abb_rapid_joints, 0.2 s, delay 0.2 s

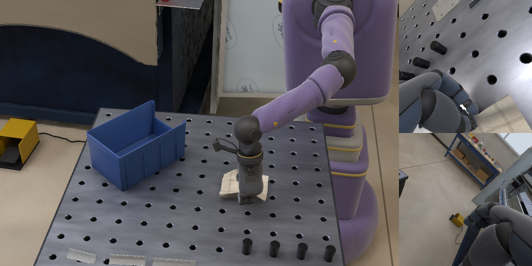R joints 115 4 -67 107 74 -115 95, 412 37 1144, 0 0 -100, 100 0 0, 83, tips 17 -11 104, 26 92 107, 7 92 107. L joints 98 97 -109 61 87 -74 71, 267 771 835, 3 -44 -90, 28 -85 44, 0, tips 17 -29 105, 26 -41 106, 7 -41 106. Torso joints 277. Camera 217 1809 1815, 13 -79 -60, -98 -18 2
T_ROB_R: MoveAbsJ [115.1,3.6,-67.3,106.6,74.1,-115.2,95.1], vmax, fine, tool0;
T_ROB_R: g_MoveTo 82.6;
T_ROB_R: Set_thumb [16.7,-10.8,104.2];
T_ROB_R: Set_index [26.3,91.8,106.6];
T_ROB_R: Set_middle [7.2,91.8,106.6];
T_ROB_L: MoveAbsJ [97.9,97.2,-108.6,61.3,86.9,-74.2,71.3], vmax, fine, tool0;
T_ROB_L: g_MoveTo 0.0;
T_ROB_L: Set_thumb [17.0,-29.2,105.2];
T_ROB_L: Set_index [26.3,-41.3,106.3];
T_ROB_L: Set_middle [7.2,-41.3,106.3];
Set_torso [276.8];

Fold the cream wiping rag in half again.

T_ROB_L: MoveAbsJ [96.6,94.5,-111.3,55.8,90.7,-71.0,68.4], vmax, fine, tool0;
T_ROB_L: Set_thumb [17.1,-33.3,104.1];
T_ROB_L: Set_index [26.3,-38.9,104.2];
T_ROB_L: Set_middle [7.2,-39.8,105.9];
